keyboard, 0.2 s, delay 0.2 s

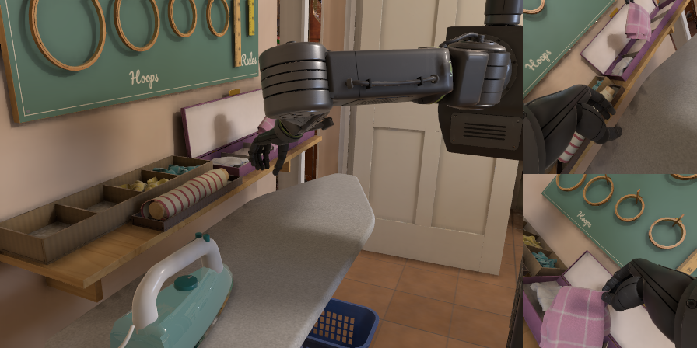R 44 208 1366, -59 81 2, -81 -59 3, 0, tips 13 36 103, 17 48 106, 4 46 105, -11 41 103, -23 43 92. L 20 304 1007, -11 98 14, 63 18 -76, 22, tips 12 -22 104, 18 -56 105, 3 -57 105, -11 -57 102, -23 -59 92. Base. Camera 1366, 0 30 95, 100 0 0

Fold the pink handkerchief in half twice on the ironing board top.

R> a4 r2 w1
